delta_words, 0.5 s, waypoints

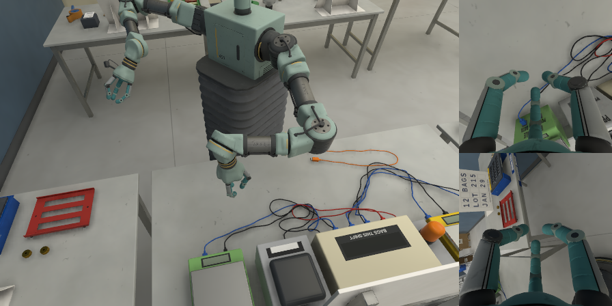R -536 710 970, -51 67 -53, 47 74 49, 27, tips 0 -21 146, 19 11 147, -18 11 147. L -6 805 547, 15 99 3, 96 -15 23, 27, tips 0 21 147, 18 -11 147, -19 -11 147. Base. Camera 934, -3 75 66, 100 4 0

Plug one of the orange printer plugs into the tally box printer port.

R right 0 L right 40 down 4 away 29 tipaway 2 ccw 41 tipright 2i500500500m500500500 B500500500
